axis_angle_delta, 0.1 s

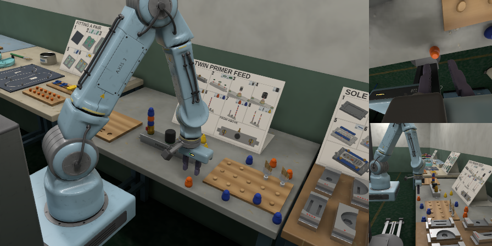R 361 -167 72, 0 0 -100, -1 -100 0, 32. Base. Camera -341 -562 662, 76 45 -47, 54 -84 7

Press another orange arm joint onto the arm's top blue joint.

position: 0.0 0.0 -0.5; rotation: -0.89 -0.46 -0.03 0.2
base: 0.0 0.0 0.0
